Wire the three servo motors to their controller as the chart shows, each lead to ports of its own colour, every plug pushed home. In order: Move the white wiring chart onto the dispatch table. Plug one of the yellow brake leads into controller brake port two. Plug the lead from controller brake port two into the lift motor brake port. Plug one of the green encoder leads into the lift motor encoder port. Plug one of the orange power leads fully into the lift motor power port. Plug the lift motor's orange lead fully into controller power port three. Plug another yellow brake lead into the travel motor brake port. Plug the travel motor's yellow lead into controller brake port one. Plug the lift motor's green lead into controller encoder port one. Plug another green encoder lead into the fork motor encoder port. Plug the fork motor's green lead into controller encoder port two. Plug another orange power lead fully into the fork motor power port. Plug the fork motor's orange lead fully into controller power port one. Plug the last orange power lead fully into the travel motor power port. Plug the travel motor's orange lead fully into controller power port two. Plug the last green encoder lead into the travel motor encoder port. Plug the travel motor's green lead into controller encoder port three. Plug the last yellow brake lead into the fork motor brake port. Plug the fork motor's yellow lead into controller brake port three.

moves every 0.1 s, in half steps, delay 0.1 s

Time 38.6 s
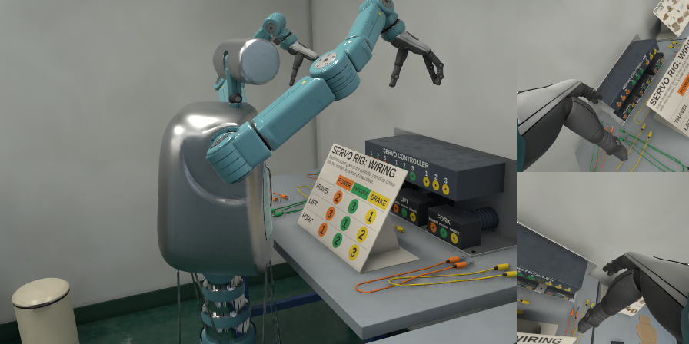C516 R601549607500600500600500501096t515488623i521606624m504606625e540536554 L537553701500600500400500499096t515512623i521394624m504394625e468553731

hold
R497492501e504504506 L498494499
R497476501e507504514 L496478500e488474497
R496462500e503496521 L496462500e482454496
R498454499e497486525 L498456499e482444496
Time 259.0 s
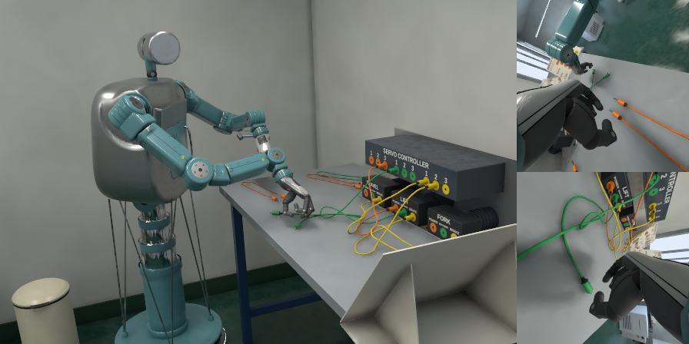C516 R518661658478587455590500457012t517527607i517566608m506544574e440618660 L499643753525597503488500599013t518473607i517434608m507456574e451607837

hold
hold
hold
R502498501
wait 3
R501516498
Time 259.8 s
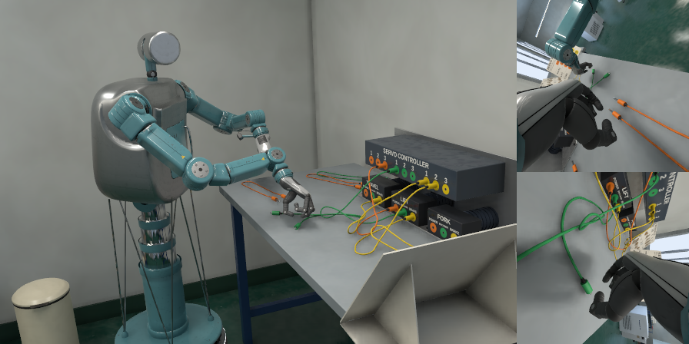C516 R518661658479587455590500457012t517527607i517566608m506544574e440618660 L499643753525597503488500599013t518473607i517434608m507456574e451607837

R499530497
R498534499
R500528500
R500526500
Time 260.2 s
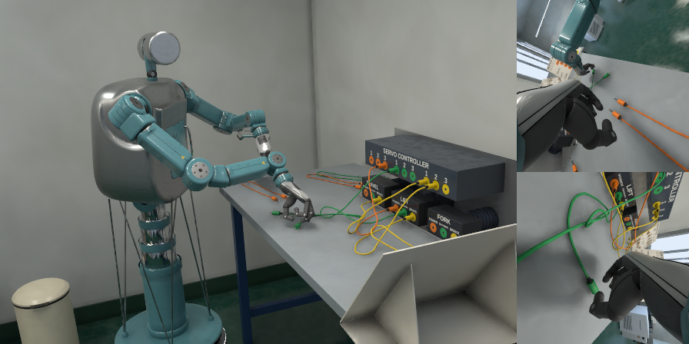C516 R518666658478586455590500457012t517527607i517566608m506544574e439619661 L499643753525597503488500599013t518473607i517434608m507456574e451607837

R500524500
R500516500
hold
hold
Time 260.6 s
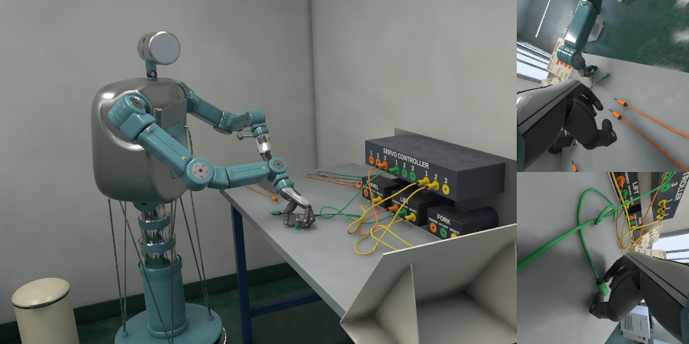C516 R518671658478586455590500457012t517527607i517566608m506544574e439619662 L499643753525597503488500599013t518473607i517434608m507456574e451607837

Rt501503500i501497500
Rt501505500i501495500
Ri501495500
Ri500495500
Ri500495500
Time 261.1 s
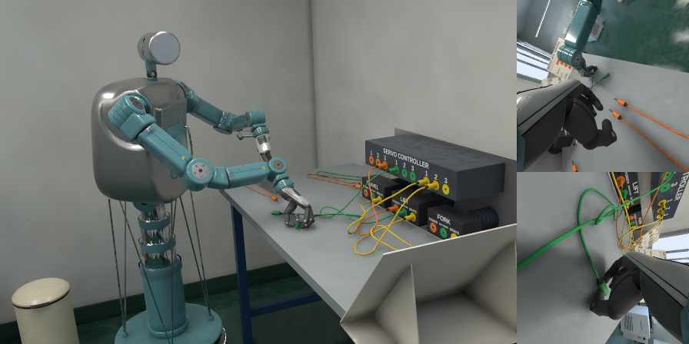C516 R518671658479587455590500457006t518531607i518562608m506544574e439619662 L499643753525597503488500599013t518473607i517434608m507456574e451607837

Ri500497500
Rt500499499i501499499
Rt500502498i501498498m500500497
Rt500502498
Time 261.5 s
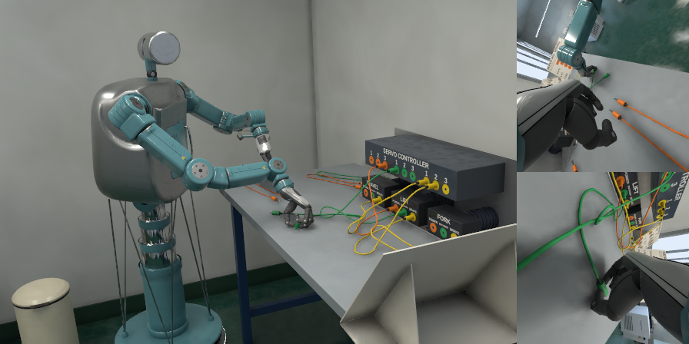C516 R518670658479587455590500457005t518531607i518559608m506544574e439619662 L499643753525597503488500599013t518473607i517434608m507456574e451607837

Rt500503499i500497499m500500497
R500498500t500501500m500500497
R500494500m500500497
R500488500
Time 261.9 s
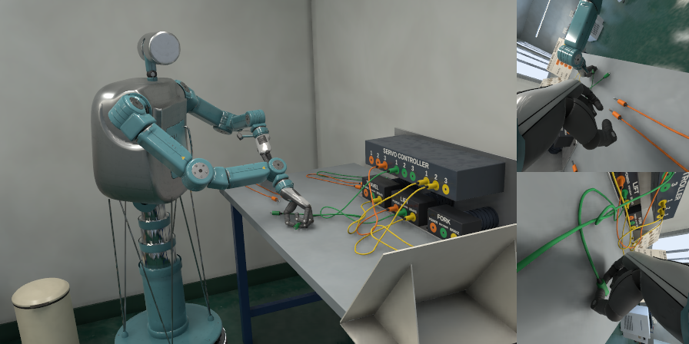C516 R518671658479587455590500457004t518533606i518559608m506544570e439619662 L499643753525597503488500599013t518473607i517434608m507456574e451607837

R500478500
R500472500
R500480500
hold
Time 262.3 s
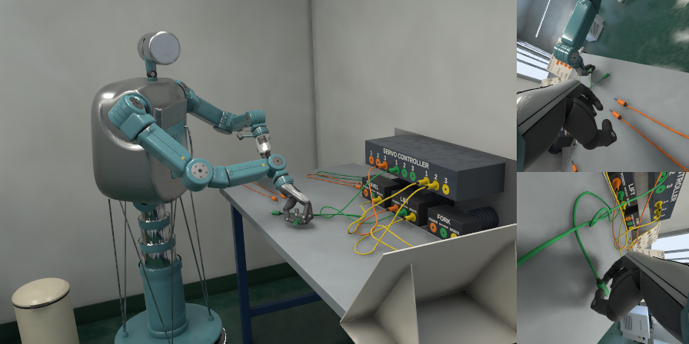C516 R518666658479587455590500457004t518532606i518559608m506544568e439619661 L499643753525597503488500599013t518473607i517434608m507456574e451607837

hold
hold
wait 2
R500472500500494500500t500503498i501496498m500500499
R499444502501488498500m500501498
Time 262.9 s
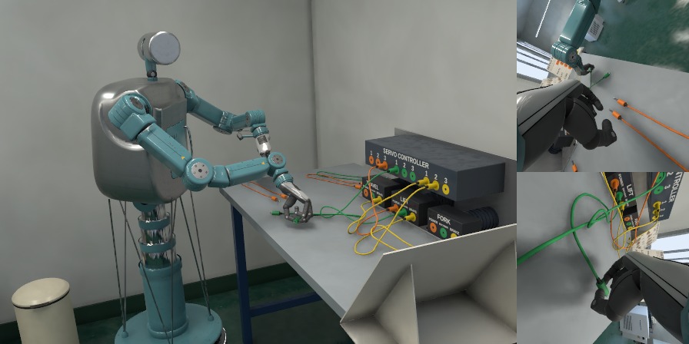C516 R518666658479587455590500457004t518532606i518559608m506544568e439619661 L499643753525597503488500599013t518473607i517434608m507456574e451607837

R498428505501478498500t500504498i501495498m500500497e492494459
R496424509500470500500t500505498i501494497m500500497
R496420514502464501500i501493497m500501497
R495420520502464501500t500506497i501492496
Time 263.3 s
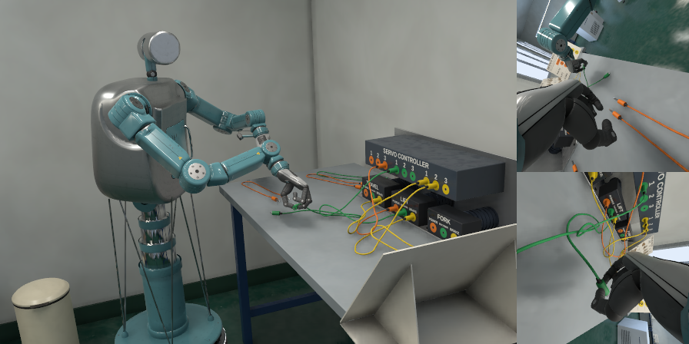C516 R518652659487587452596499472003t518533606i519559608m506544565e438618654 L499643753525597503488500599013t518473607i517434608m507456574e451607837

R495420524502464501500t500508497i501491496
R496420529502466501500t501508496i502490495
R496418533502466501500t501509496
R497418536500464500500t501507496i502491495
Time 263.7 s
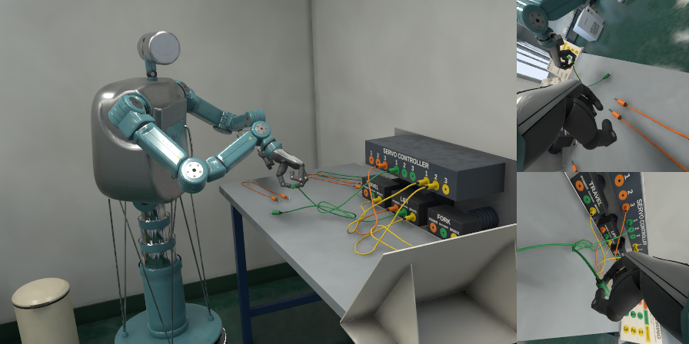C516 R518635664499588452600499498003t518533606i518558608m506545563e438615648 L499643753525597503488500599013t518473607i517434608m507456574e451607837

R496418538500464500500t500506497i501492496
R495420540499464502500t500505498i501493497
R495420544501466503500t500503499i501495498m500500499
R495420544502466501500
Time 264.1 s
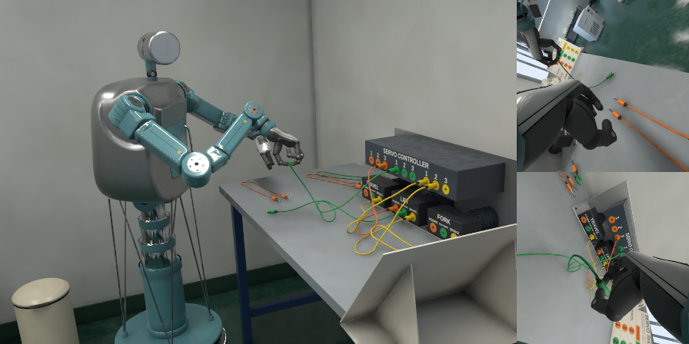C516 R517618672512587453597500524003t518533606i518558608m506545563e442610646 L499643753525597503488500599013t518473607i517434608m507456574e451607837

R496432538502470501500i501495497e524464500
R496448527500478500500
R498472514500488500500
R499490506
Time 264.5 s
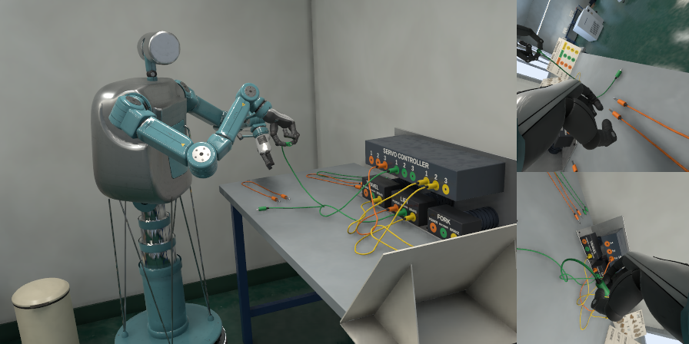C516 R516603680521588457590500544004t518533607i519558608m506545562e447603647 L499643753525597503488500599013t518473607i517434608m507456574e451607837

hold
hold
hold
hold
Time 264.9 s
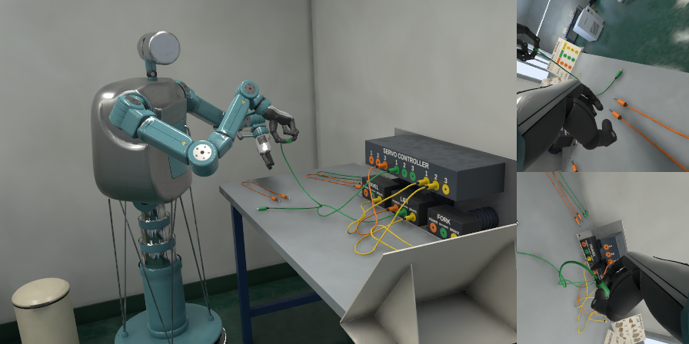C516 R516602681522588457589500546004t518533607i519558608m506545562e447602647 L499643753525597503488500599013t518473607i517434608m507456574e451607837

B500499500
B502496503
B506490507
B511483512
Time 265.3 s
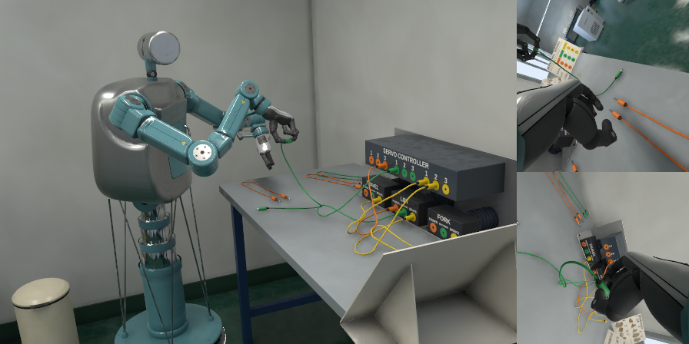C516 R517602681522588457589500546004t518533607i519558608m506545562e448602646 L499643753525597503487500599013t518473607i517434608m507456574e451607836

B516475517
B520469522
B524463527
B528458531
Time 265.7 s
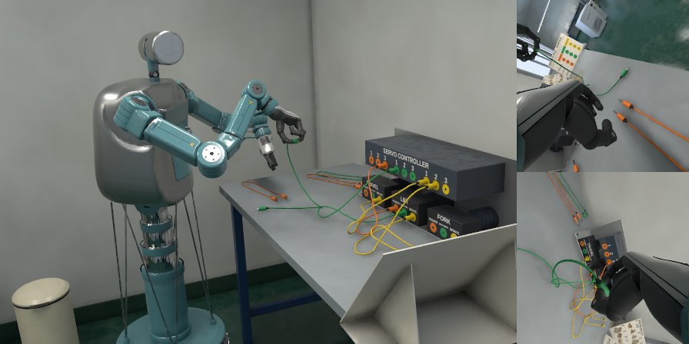C516 R524602677524588458586500550004t518533607i519558608m506545562e457602639 L503643748525597505483500598013t518473607i517434608m507456574e451607829

B531453534
B533449536
B535446539
B537444541
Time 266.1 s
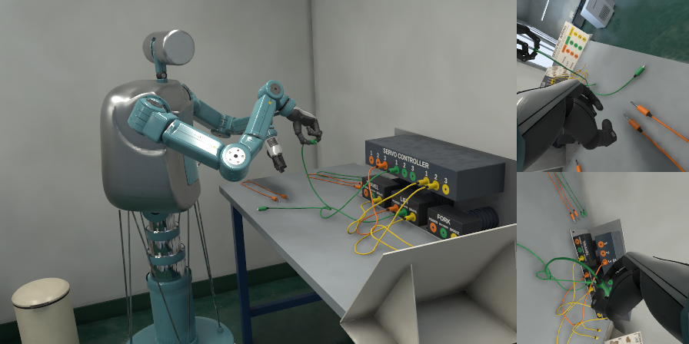C516 R539602669528588461581500559004t518533607i519558608m506545562e476602625 L511643738525597507473500596013t518473607i517434608m507456574e450607813

B539443542
B539442542
B539442542
B538443541
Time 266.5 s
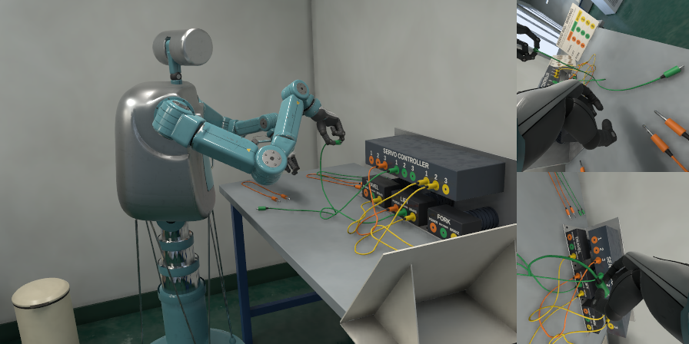C516 R558602662533588465573500569004t518533607i519558608m506545562e501602611 L522643727524597510461500592013t518473607i517434608m507456574e452607794

B536445539
B534448537
B532452535
B529457532
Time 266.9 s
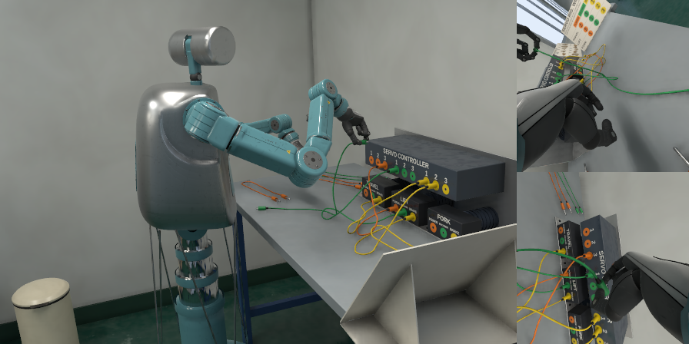C516 R578602658537588469564500577004t518533607i519558608m506545562e528602599 L534643718522597513450500587013t518473607i517434608m507456574e457607776

B525462528
B521467524
R498498501 B517473519
B512480514
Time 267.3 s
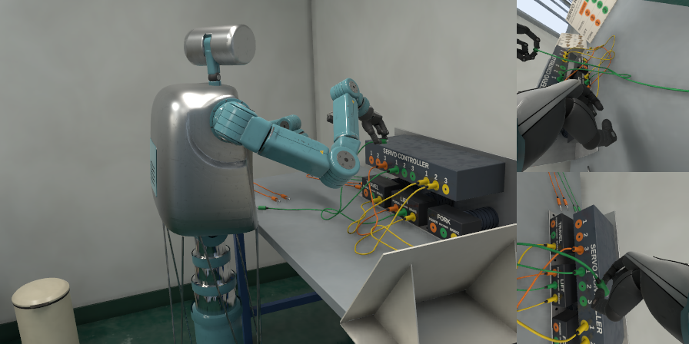C516 R592602656540588473557500582004t518533607i519558608m506545562e547602594 L543643712521597515442500582013t518473607i517434608m507456574e461607763

B508487509
B504494504
hold
hold
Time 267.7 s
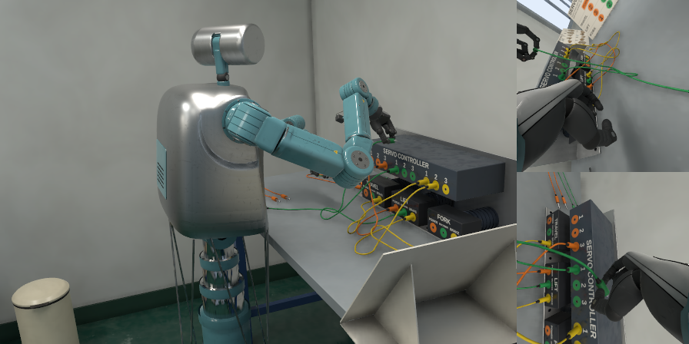C516 R597602656540588474554500584004t518533607i519558608m506545562e554602592 L546643710520597516440500580013t518473607i517434608m507456574e463607759

hold
hold
hold
hold
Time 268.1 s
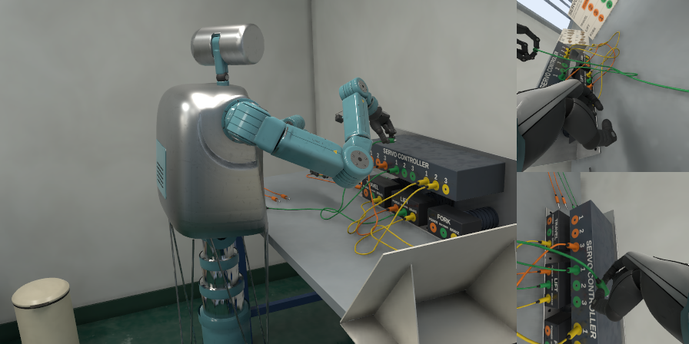C516 R597602656540588474554500584004t518533607i519558608m506545562e554602592 L546643710520597516440500580013t518473607i517434608m507456574e463607759

hold
E499499
E488497
E464493
E433488
E400482
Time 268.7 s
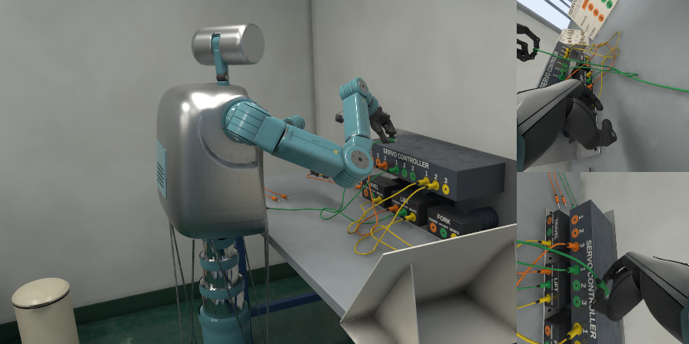C516 R597602656540588474554500584004t518533607i519558608m506545562e554602592 L546643710520597516440500580013t518473607i517434608m507456574e463607759

E374477
E356473
E350472
E355473
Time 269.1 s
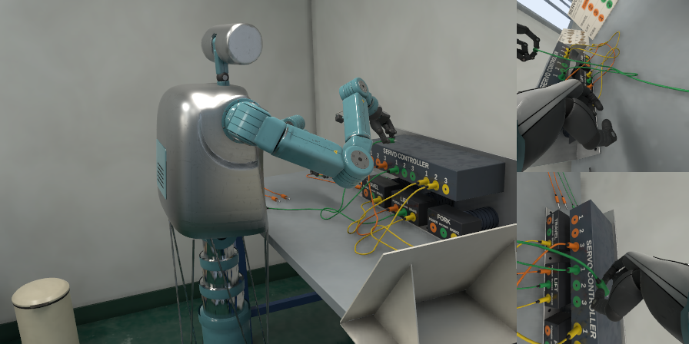C516 R597602656540588474554500584004t518533607i519558608m506545562e554602592 L546643710520597516440500580013t518473607i517434608m507456574e463607759

E371476
E397481
E431487
hold
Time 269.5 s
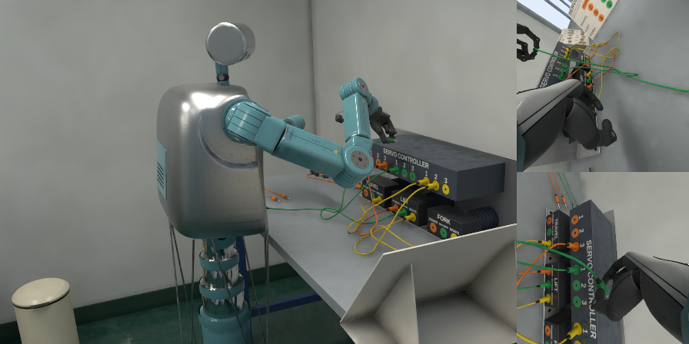C516 R597602656540588474554500584004t518533607i519558608m506545562e554602592 L546643710520597516440500580013t518473607i517434608m507456574e463607759

hold
hold
hold
hold
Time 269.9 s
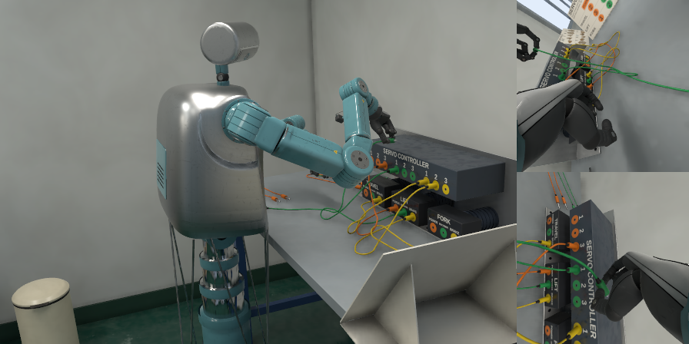C516 R597602656540588474554500584004t518533607i519558608m506545562e554602592 L546643710520597516440500580013t518473607i517434608m507456574e463607759

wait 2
R492500469500490500500
R486502435500482500500
R482512409500474500500i501494497
R479524400500470500500t501505497i501493496
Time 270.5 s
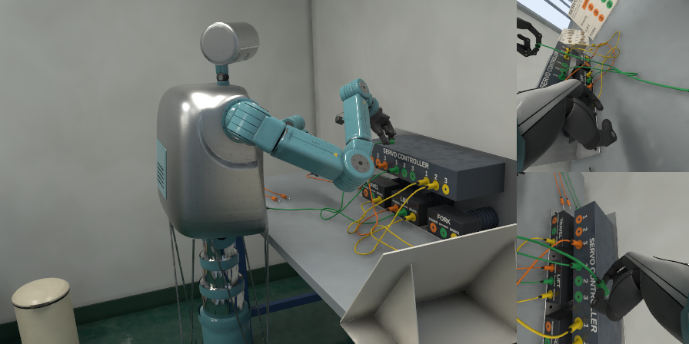C516 R596602650542588477549500587004t518533607i519558608m506545562e554604585 L546643711520597515440500580013t518473607i517434608m507456574e463607759

R480540397500468500500t501506497i501492496
R481552401501468502500t500507496i501492495
R483564407499468503500t501508496i502491495
R485570412498468501500t500507497
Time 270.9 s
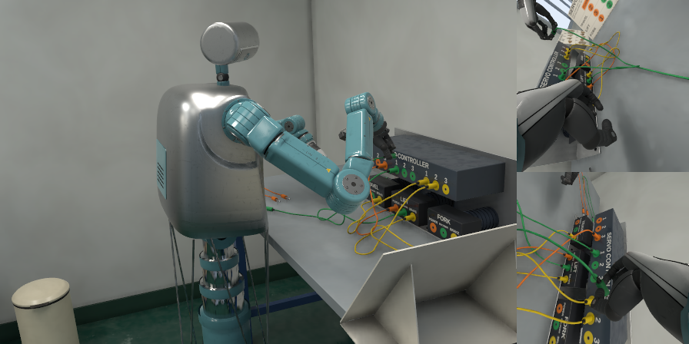C516 R592610630547588487528499596003t519533606i518558608m506545562e545610560 L546643710520597515440500580013t518473607i517434608m507456574e463607759

R489578418500468500500t500506498i501493496
R492582423500468500500t500503499i501495497e421498414
R497586432500468500500
R502584441499466498500
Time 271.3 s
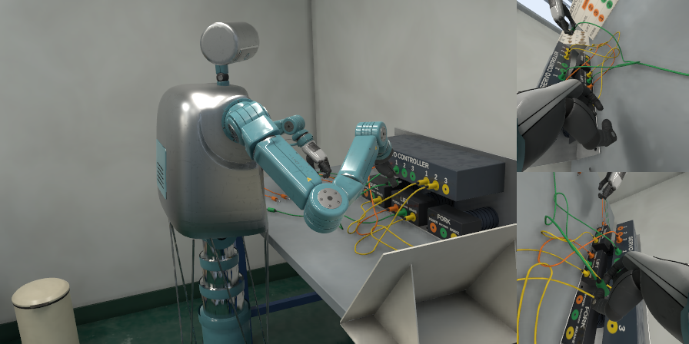C516 R589626612548587498505499600003t519533606i518558608m506545562e528611538 L546643710520597515440500580013t518473607i517434608m507456574e463607759

R510578451499466498500
R516568464499466498500
R523556478497468499500
R529546493499472498500
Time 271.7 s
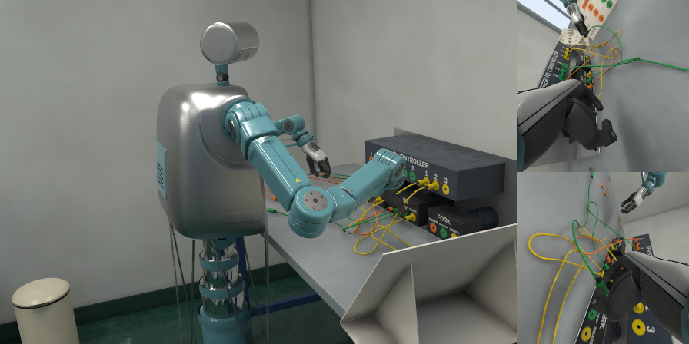C516 R591642602548587510480499598004t519533607i519558608m506545562e520610531 L546643710520597516440500580013t518473607i517434608m507456574e463607759

R540540506500482500500
R551538515
R557538520t500504498
R557540522t500505498i501493497
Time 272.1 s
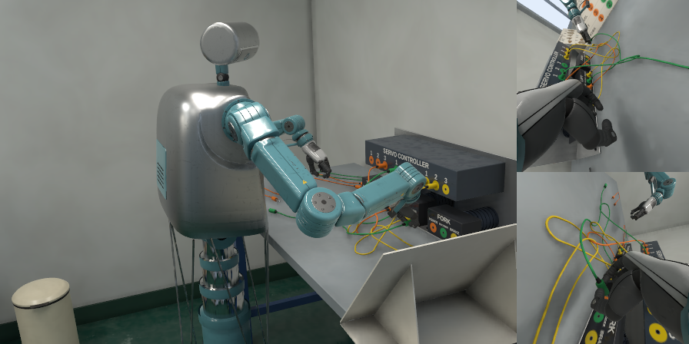C516 R599652603547587517467499594004t519533607i519558608m506545562e526613538 L546643710520597516440500580013t518473607i517434608m507456574e463607759

R557540520t500506497i501492496
R557538520t500507497
R552534517t500508496i501491495
R542528514t501509495i502490494
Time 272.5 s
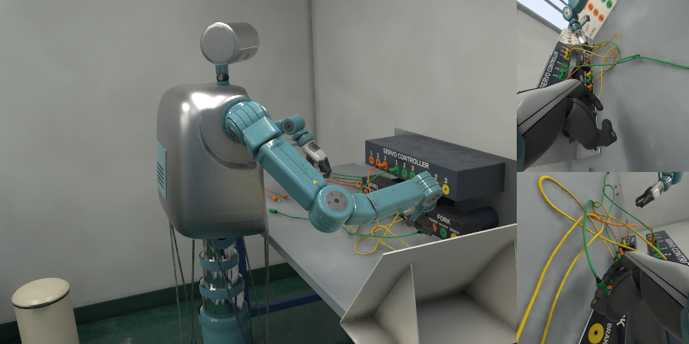C516 R611660607546587517467499594003t519533606i519558608m506545562e535616551 L546643710520597516440500580013t518473607i517434608m507456574e463607759

R523518507
Rt500509496
R500500500t500505498i501493496
Rt500503499i500495497
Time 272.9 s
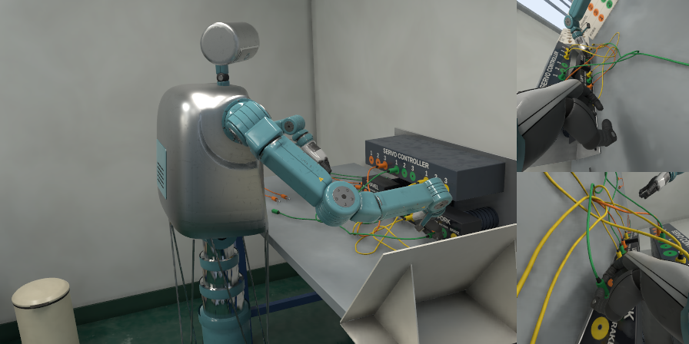C516 R617664609547587517467500594003t519533606i520558608m506545562e539615557 L546643710520597516440500580013t518473607i517434608m507456574e463607759

hold
hold
hold
R498500501
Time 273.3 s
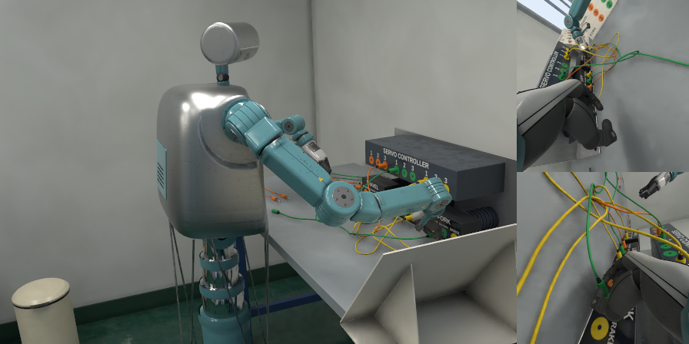C516 R617664609547587516467500594004t519533606i519559608m506545562e539615557 L546643710520597516440500580013t518473607i517434608m507456574e463607759

hold
hold
hold
R512502505498492507500
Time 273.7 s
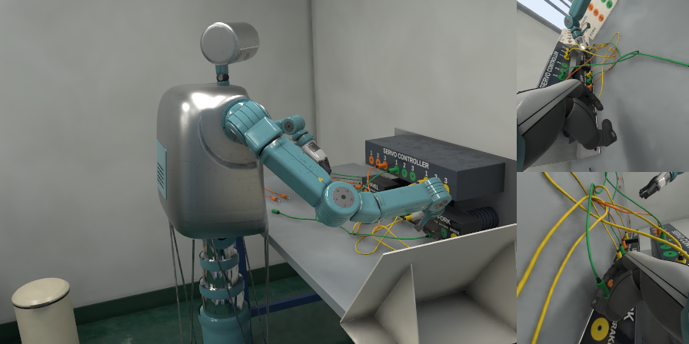C516 R617664609547587516467500594004t519533607i519559608m506545562e539615557 L546643710520597516440500580013t518473607i517434608m507456574e463607759

R521502508495484512500
R524500511497488509500t499504498
R521500508t499505498i501493497
Rt499503499i501495498
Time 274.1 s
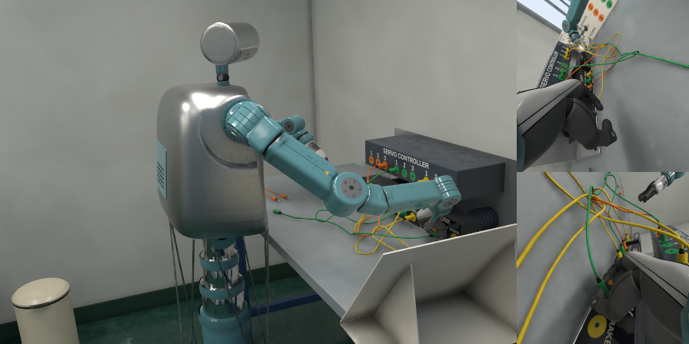C516 R620665611540590518460499592004t519533606i519558608m506545562e546611564 L546643711520597516440500580013t518473607i517434608m507456574e463607759

R507498502t499504498i501494497
Rt499505498i501493497
Rt499507497i501492496
R504498501500500500500t500509496i502490495m500500501
